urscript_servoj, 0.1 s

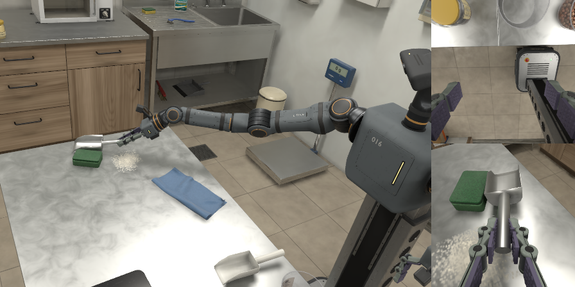R joints 47 46 32 53 -35 -23, 669 -709 55, 78 -31 -54, -42 -90 -9, 16. L joints 1 137 117 134 -71 19, 402 336 239, 0 0 -100, 0 -100 0, 106. Torso joints 692. Camera 1118 483 900, -50 -67 -54, -84 52 14
servoj([0.8191, 0.7988, 0.5512, 0.9309, -0.6067, -0.3988]) # right
rq_move(215) # right
servoj([0.0101, 2.3972, 2.0444, 2.3412, -1.2377, 0.3335]) # left
rq_move(0) # left
set_torso([0.692])

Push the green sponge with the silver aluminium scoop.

servoj([0.8393, 0.7652, 0.5527, 0.9187, -0.6112, -0.4156]) # right
rq_move(238) # right
servoj([0.0113, 2.3951, 2.0449, 2.3398, -1.2389, 0.3343]) # left
